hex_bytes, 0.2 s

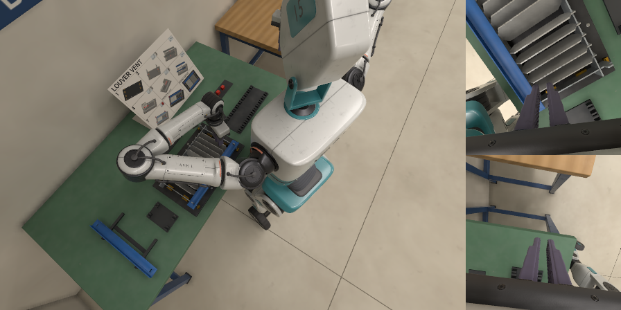R 193 774 893, 1 100 0, 85 0 -53, 13. L -121 821 412, -5 100 -3, -57 0 82, 14. Base. Camera 929, -7 92 38, 100 7 0

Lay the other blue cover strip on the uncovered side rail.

800800800800800800E5787C7E48077FE800838DB7800800800
